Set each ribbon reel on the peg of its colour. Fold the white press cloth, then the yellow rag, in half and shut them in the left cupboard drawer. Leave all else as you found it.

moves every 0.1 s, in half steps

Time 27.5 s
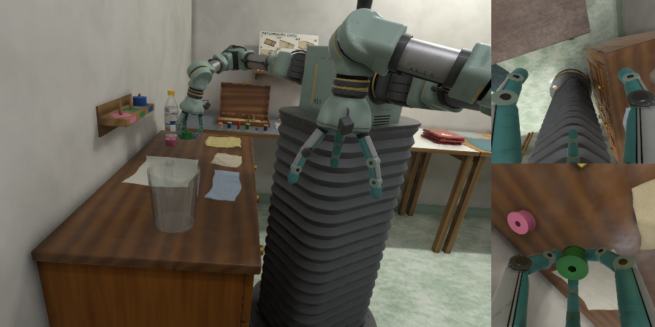C521 R447586542479598501545510411042t500472646i525515646m474515646e489514604 L548557383501600500403501475142t500582647i571459647m429459647e610513353

hold
R493480490
R483462477500498500500
R468434456500494500500
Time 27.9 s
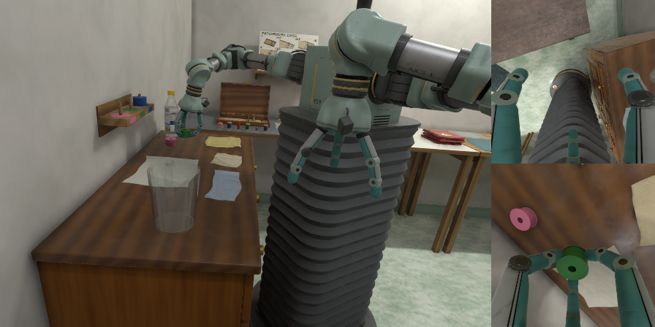C521 R445583540479598501545510412042t500472646i525515646m474515646e488513603 L548557384501600500403501475142t500582647i571459647m429459647e610513353

R456412442500492500500
R449392432500490500500
R445378428500490500500
R446372426500490500500
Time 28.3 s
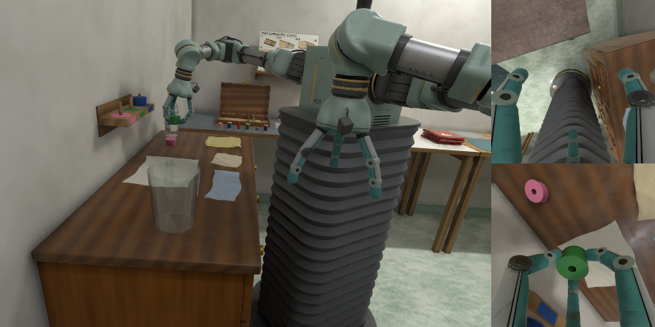C521 R438569531479598500549510414042t500472646i525515646m474515646e481506595 L548557383501600500403501475142t500582647i571459647m429459647e610513353

R446370426500490500500e459428417
R445372425500488500500e465424414
R444374424500488500500
R439378419500488500500
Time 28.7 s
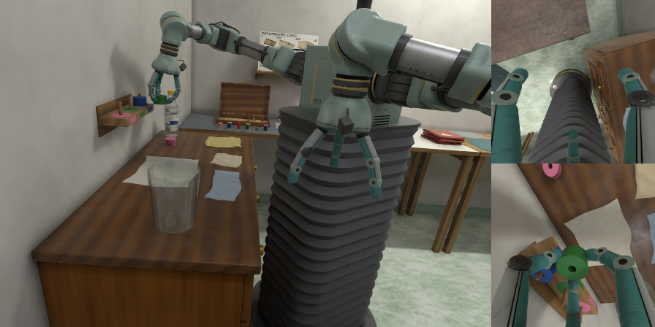C521 R429549519480598499555510417042t500472646i525515646m474515646e475495582 L548557383501600500403501475142t500582647i571459647m429459647e610513353

R435388415500488500500
R431408408500488503500
R431434408500486503500
R439464419500488503500
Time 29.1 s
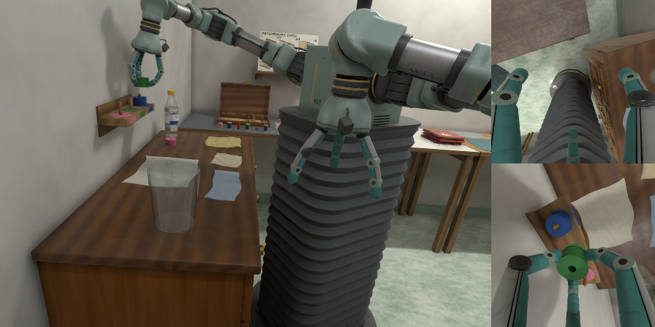C521 R416533503480598497561510421042t500472646i525515646m474515646e471485563 L548557383501600500403501475142t500582647i571459647m429459647e610513353

R452488438499490501500
R472500463
hold
R497498497
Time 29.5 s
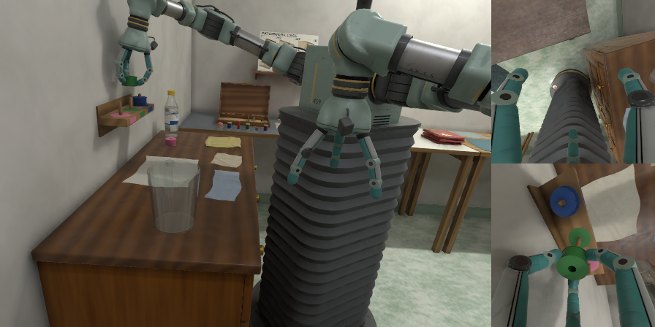C521 R411532496480598496564510424042t500472646i525515646m474515646e469485552 L548557383501600500403501475142t500582647i571459647m429459647e610513353

hold
hold
hold
R501518501501500499500
R503536503501500496500
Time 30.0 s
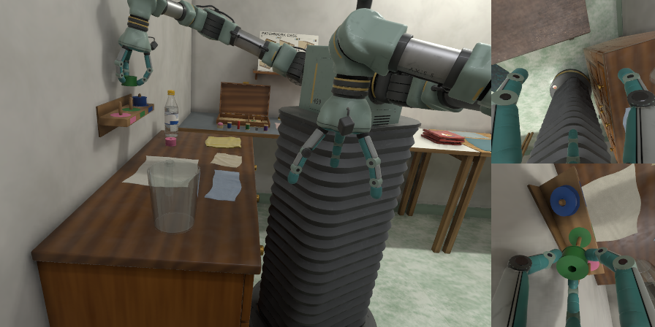C521 R411533496480598496564510424042t500472646i525515646m474515646e469485552 L548557383500600500403500475142t500582647i571459647m429459647e610513353

R501548504
R501546504501500496500
R501538504
R503534503
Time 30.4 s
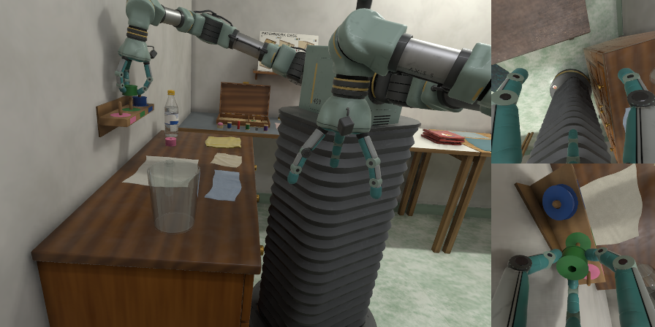C521 R411540496482598497564509424042t500472646i525515646m475515646e467489552 L548557383501600500403501475142t500582647i571459647m429459647e610513353

R503536503
R504542501
R503548503i482487491
R503548503
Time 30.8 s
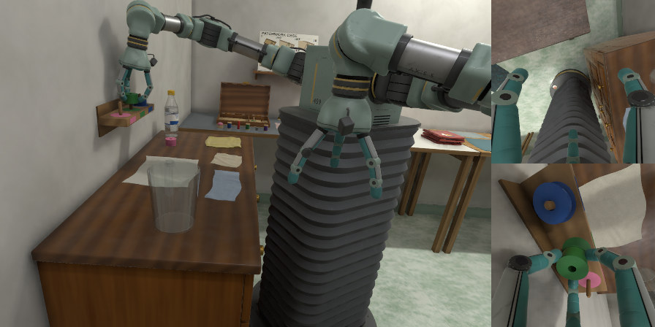C521 R411547496482598497564510424042t500472646i525514646m475515646e466492553 L548557383500600500403500475142t500582647i571459647m429459647e610513353

R503534503
R501516501
hold
hold
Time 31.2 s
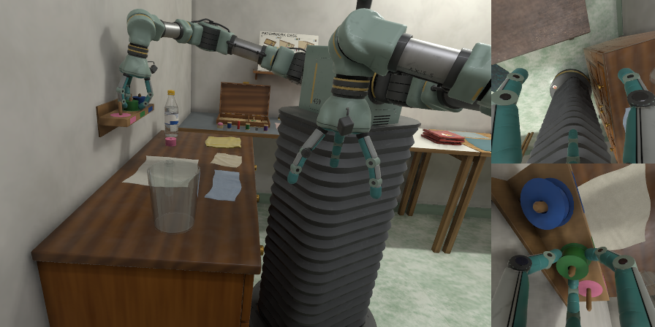C521 R411552497482598497564509424042t500472646i526514646m475515646e466495554 L548557383501600500403501475142t500582647i571459647m429459647e610513353

R501500501t500512496i485491494m514491494
Rt500504499i495497499m505497499
Rt500499500i501500500m499500500
R503494503t500498500i502501500m498501500
R504476501t500497500i503501500m498502500
R507454504t500496500i503502500m497502500
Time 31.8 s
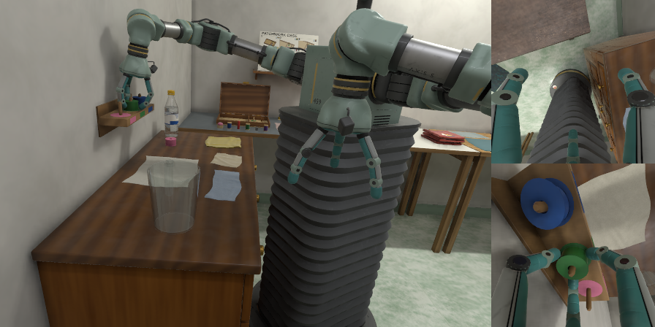C521 R411551497482598497564509424048t500469646i528515646m472516646e466495554 L548557383500600500403501475142t500582647i571459647m429459647e610513353

R518430513500502500500t500488500i510506500m490506500
R532424530500504500500i509506500
R556440562500510500500
R575468592500514500500m497501500
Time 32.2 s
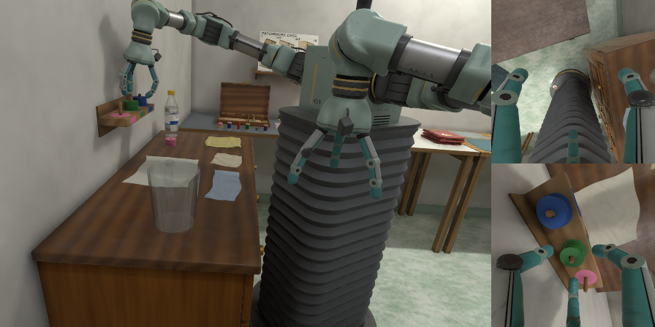C521 R415541500482598498562510423069t500457647i537521646m464522646e468489558 L548557383501600500403501475142t500582647i571459647m429459647e610513353

R583504617500518500500t500499500
R580532626500520500500m499500500
R571560627500522500500
R559578622500520500500
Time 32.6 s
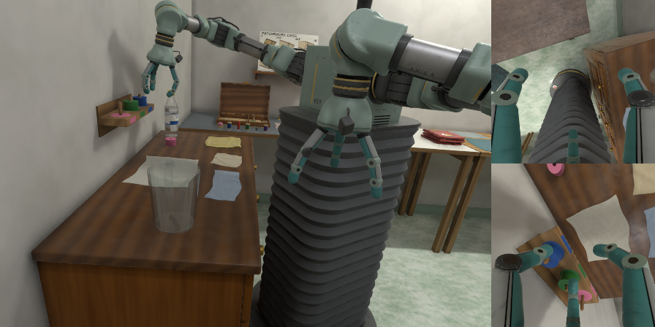C521 R427544519481598499554510416071t500456646i538521646m462522646e475492580 L548557383500600500403500475142t500582647i571459647m429459647e610513353

R545594619500520500500
R534604616500518500500
R522610613500518500500
R513612612501518501500
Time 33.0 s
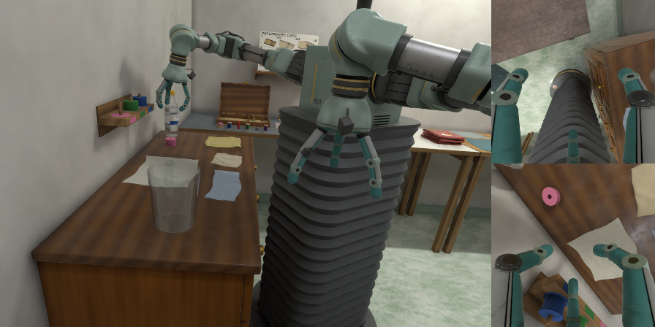C521 R433557535481598501546510412071t500456646i538521646m462522646e483504596 L548557383501600500403501475142t500582647i571459647m429459647e610513353

R500612610500518503500
R491610610500518503500
R480602607500518503500
R474592602500518503500
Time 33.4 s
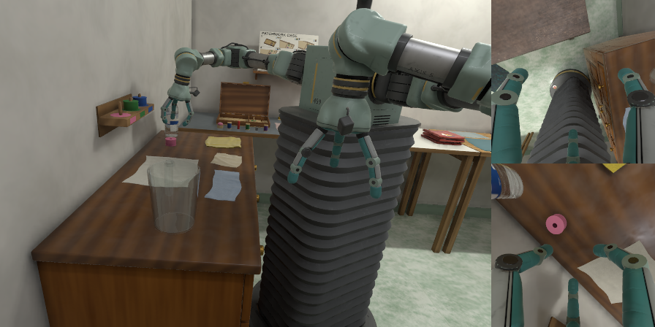C521 R433576553480598503537510408071t500456646i538521646m462522646e491513606 L548557384500600500403500475142t500582647i571459647m429459647e610513353

R474572585500514503500
R479552566501510501500
R486528540500506500500
R494512520
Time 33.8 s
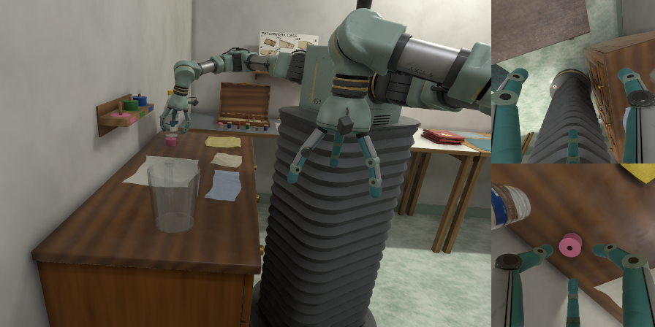C521 R428589567480598505529510405071t500456646i538521646m462522646e493516609 L548557384501600500403501475142t500582647i571459647m429459647e610513353

hold
hold
hold
hold
R494512500
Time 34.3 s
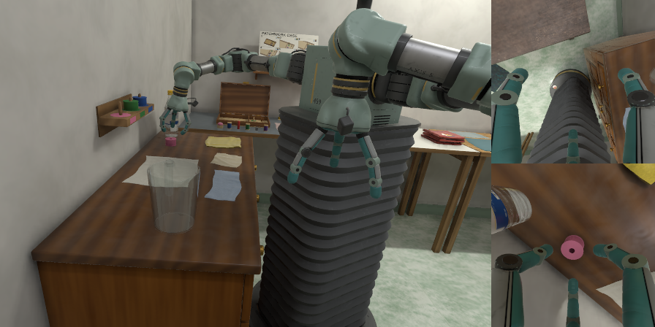C521 R428589568480598504528510405071t500456646i538521646m462522646e494516609 L548557384501600500403501475142t500582647i571459647m429459647e610513353

R487528501501498501500e482496484 Le499500501
R484546501
R486554503
R493554501
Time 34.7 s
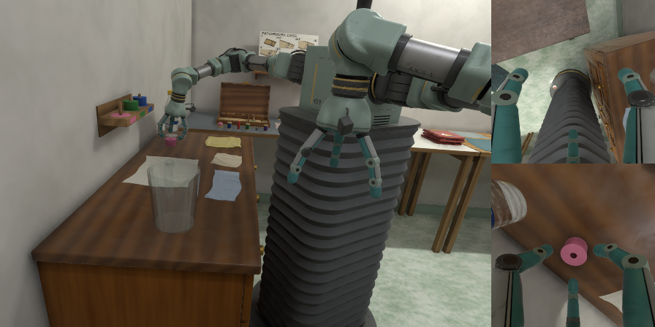C521 R425596568480598505529511405071t500456646i538521646m462522646e491516606 L548557383500600500403500475142t500582647i571459647m429459647e610513353

R499548501
R503532503
hold
R503502500
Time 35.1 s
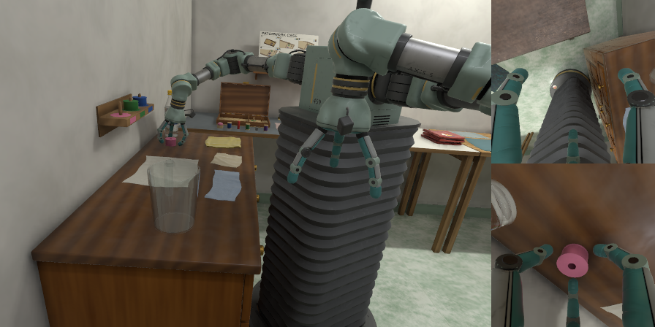C521 R425602569480598505529511405071t500456646i538521646m462522646e490518605 L548557384501600500403501475142t500582647i571459647m429459647e610513353

hold
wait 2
R503498500t500504500i496498500m503498500
R503500500t500512500i490494500m510494500
R503502500t500512500i490494500m510494500
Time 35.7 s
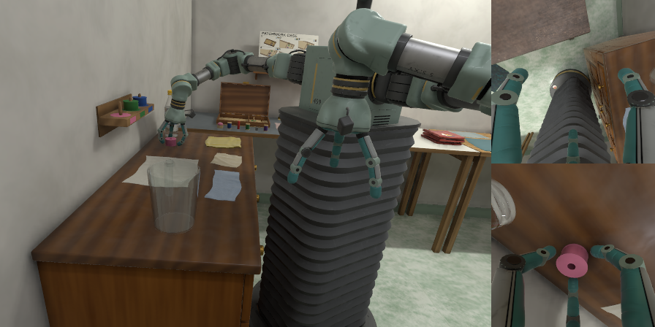C521 R425602568480598505529511405057t500464647i532518646m468519647e489518605 L548557383501600500403501475142t500582647i571459647m429459647e610513353

R503502500t500512500i490494500m510494500
Rt500502500i499500500m502499500
R503496500t500505498i493496498m507496498
R503492500t500511496i486492495m514492495
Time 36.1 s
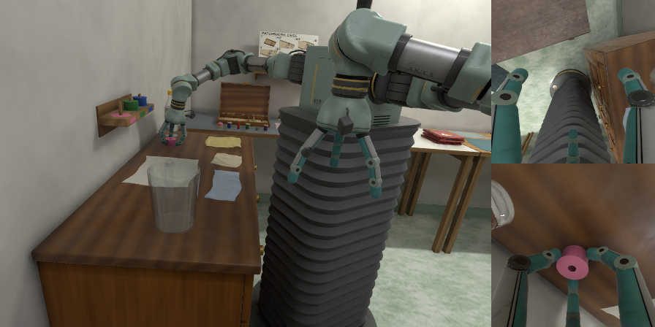C521 R425603568480598505529511405045t500470646i527515646m473515646e489518605 L548557384501600500403501475142t500582647i571459647m429459647e610513353

R503488500t500517494i479488491m520488491
R503474500
R507458499
R508436497
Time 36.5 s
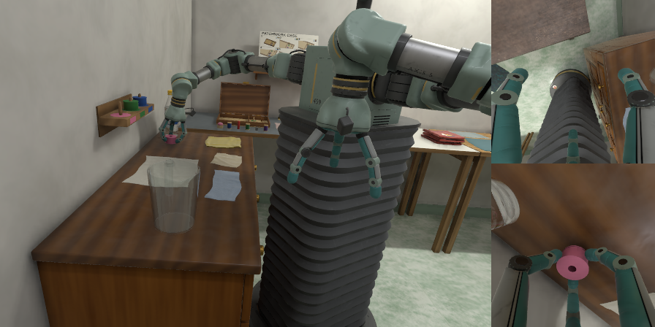C521 R425599568480598505529511405041t500472646i525515646m475514646e490517606 L548557384501600500403501475142t500582647i571459647m429459647e610513353

R511420497
R511420497
R510432499
R507456499
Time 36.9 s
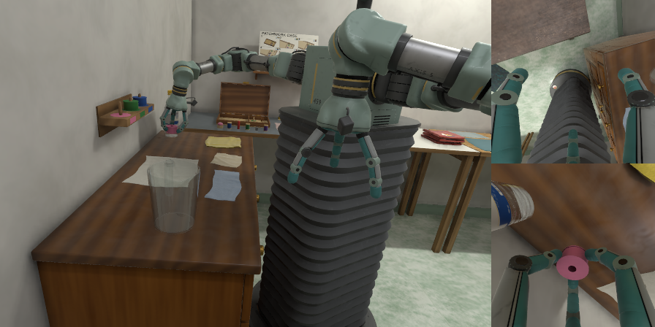C521 R427587568479598505529511405041t500472646i525515646m475514646e493516608 L548557384501600500403500475142t500582647i571459647m429459647e610513353

hold
hold
R503496500
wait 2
R510482484500496500500
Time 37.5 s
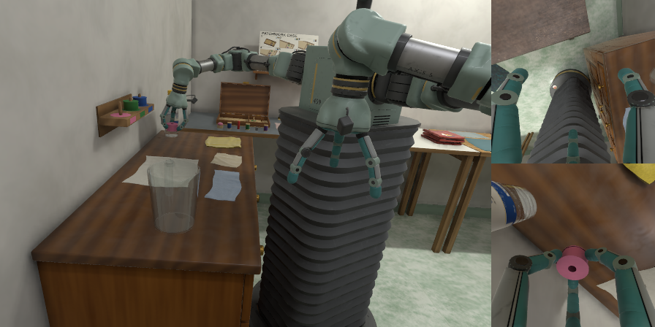C521 R427586568480598505529511405041t500472646i525515646m475514646e493515609 L548557384501600500403501475142t500582647i571459647m429459647e610513353

R516464465500494500500
R523440435500490500500
R528420410500486500500e475470475
R531410390500484500500e460456458
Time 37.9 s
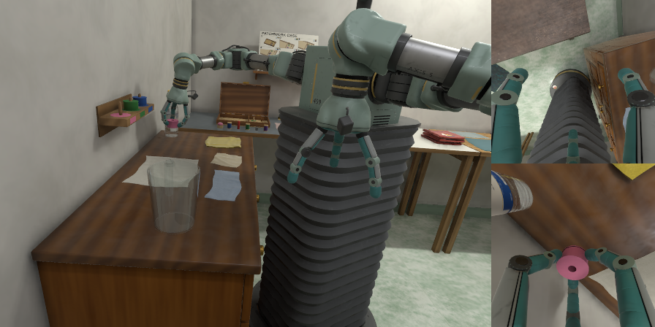C521 R429581562479598504533511406041t500472646i525515646m475514646e492513607 L548557384501600500403501475142t500582647i571459647m429459647e610513353

R528404376500482500500
R524406369500480500500
R516410363500480497500
R507416360500478497500
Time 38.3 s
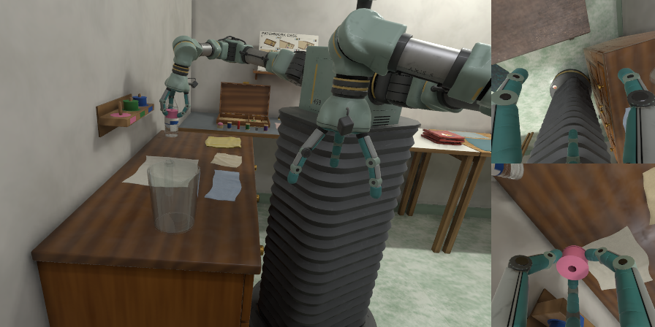C521 R433564539479598502543511410041t500472646i525515646m475514646e484505598 L548557383501600500403501475142t500582647i571459647m429459647e610513353

R497420356499478499500
R487424354500478500500
R478428353499478501500
R466430356500480500500
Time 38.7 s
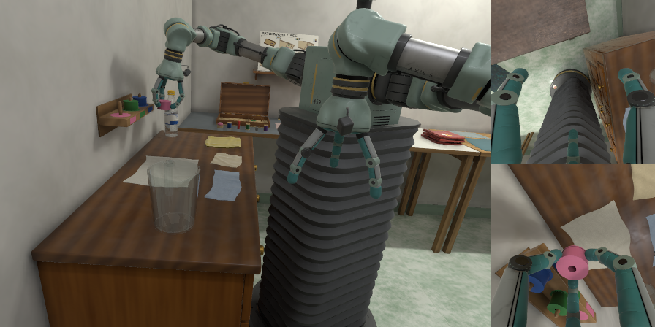C521 R431552516480598500554511416041t500472646i525514646m475514646e474496580 L548557383501600500403501475142t500582647i571459647m429459647e610513354

R456434357499478501500
R448434360499480501500
R442436363499480501500
R438436373499482501500
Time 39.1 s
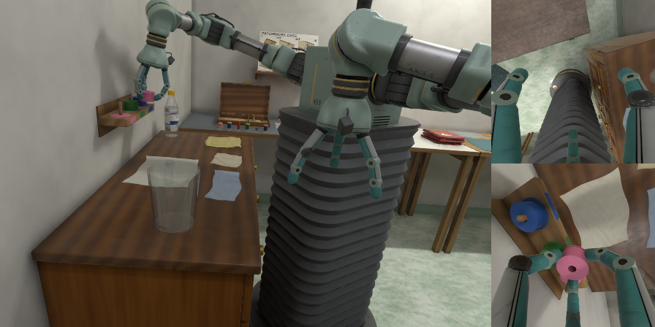C521 R423542493480598497563511423041t500472646i525514646m475514646e468489558 L548557383501600500403501475142t500582647i571459647m429459647e610513354

R439438383499482501500
R445448405499484501500
R458460429
R475474460499494501500
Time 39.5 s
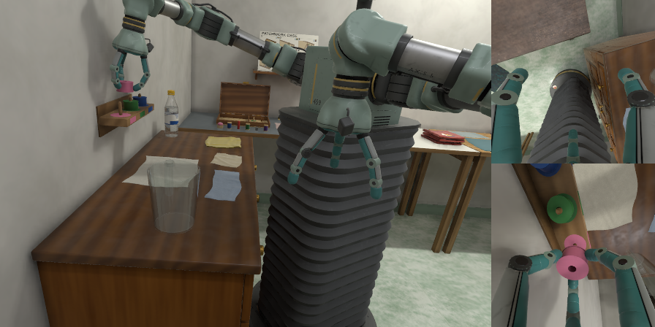C521 R414534476481598495570510429041t500472646i525514646m475515646e468485535 L548557383501600500403501475142t500582647i571459647m429459647e610513354

hold
hold
hold
hold
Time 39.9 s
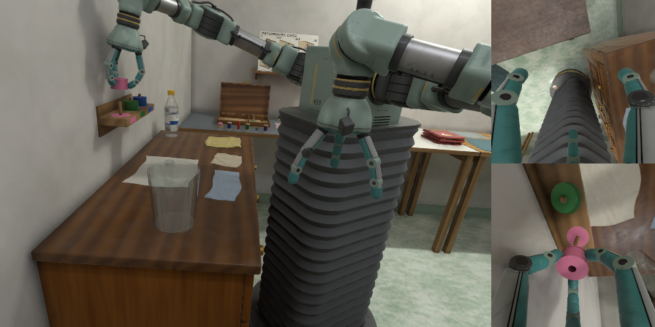C521 R412532473480598495570510430041t500472646i525514646m475515646e468485531 L548557383500600500403500475142t500582647i571459647m429459647e610513354

hold
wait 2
R501498504
R500498506
hold
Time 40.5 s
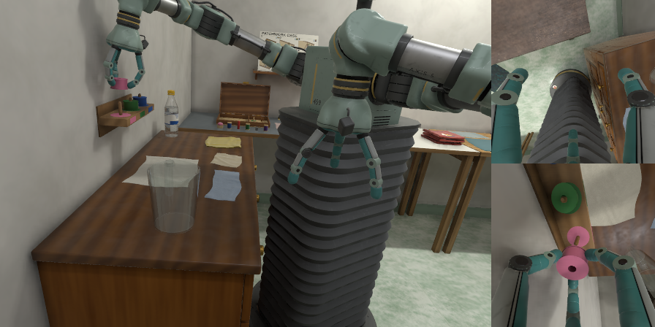C521 R412532473480598495570510430041t500472646i525514646m475515646e468485532 L548557383500600500403500475142t500582647i571459647m429459647e610513354

hold
hold
hold
R500518506501500499500
R499536507501500496500
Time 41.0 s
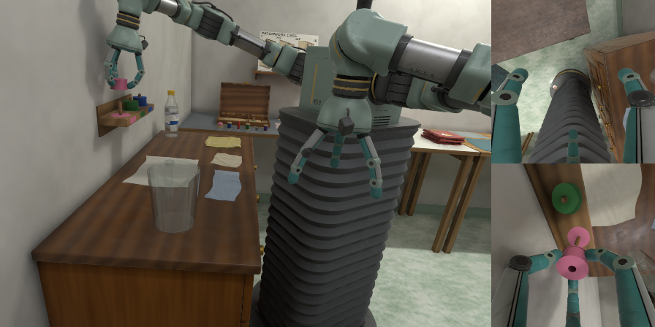C521 R412533474480598495570510430041t500472646i525514646m475515646e468485532 L548557383500600500403500475142t500582647i571459647m429459647e610513354

R497550508
R499550507500500494500
R500542506
R501536504
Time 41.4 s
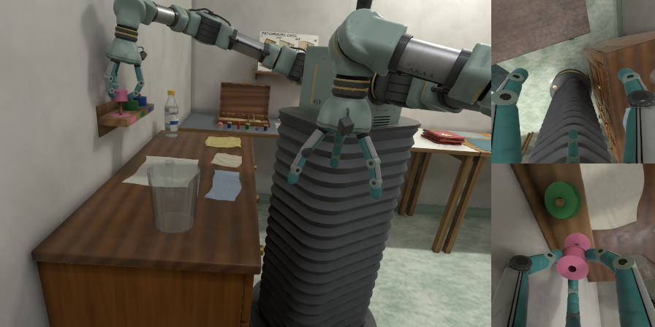C521 R411541474483598495571509430041t500472646i525514646m475515646e467489532 L548557383501600500403501475142t500582647i571459647m429459647e610513354

R501536504500500500500
R504540504
R503548503
R503548503
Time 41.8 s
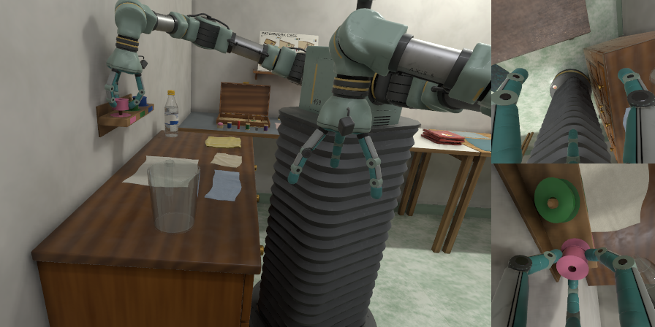C521 R411548474483598495571509430041t500472646i525514646m475515646e465493533 L548557383500600500403500475142t500582647i571459647m429459647e610513354

R501536504
hold
hold
hold
R503500503t500511496i486491494m515492494 Lt500496500i496502500m504502500
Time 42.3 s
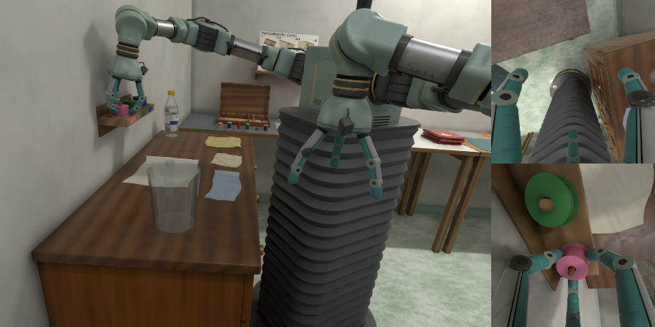C521 R411552475483598495571509430041t500472646i525514646m475515646e465496534 L548557383500600500403500475142t500582647i571459647m429459647e610513354

R501502501t500504499i495497499m505497499 Lt500488500i489506500m511506500
R501500501t500499500i501500500m499500500 Lt500488500i490506500m510506500
R503496503t500498500i502501500m498501500 Lt500491500i491506500m509506500
R503476503t500497500i502502500m497502500 Lt500494500i491506500m509506500
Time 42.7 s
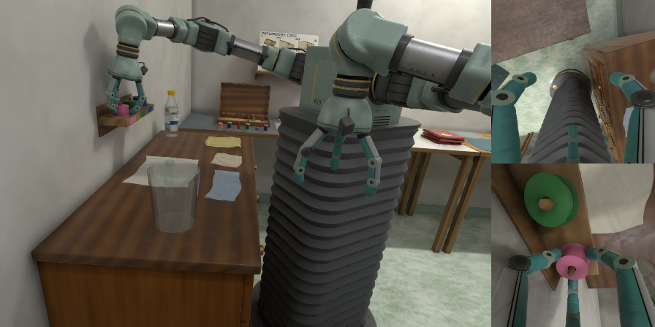C521 R412552475483598495571509430045t500470646i527515646m473515646e465496534 L548557383500600500403500475121t500569647i559466647m441466647e610513354

R508454503t500496500i503502500m497502500 Lt500495500i490505500m510505500
R527436501500502500500t500488500i510506500m490506500 Lt500495500i490505500m510505500
R554438500500504497500t500489500 Lt500493500i490505500m510505500
R589470493500508494500t500492500i508504500 Lt500492500i490506500m510506500
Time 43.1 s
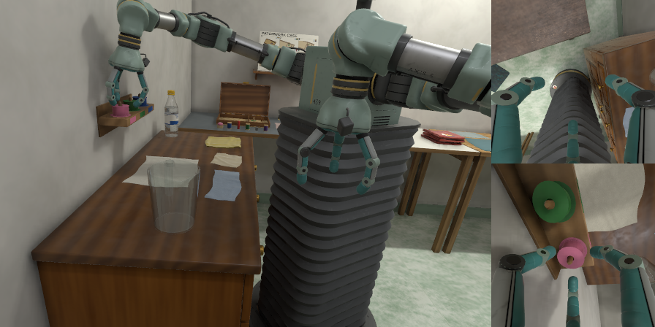C521 R414544474483598496570509429064t500459646i534520646m465520646e466491535 L548557383501600500403501475098t500562647i547472647m453472647e610513354

R617510485499514493500 Lt500492500i490506500m510506500
R627554472500518492500 Lt500492500i490506500m510506500
R622584461499522490500 Lt500492500i490506500m510506500
R599608452500522489500e484558470 Lt500491500i489506500m511506500
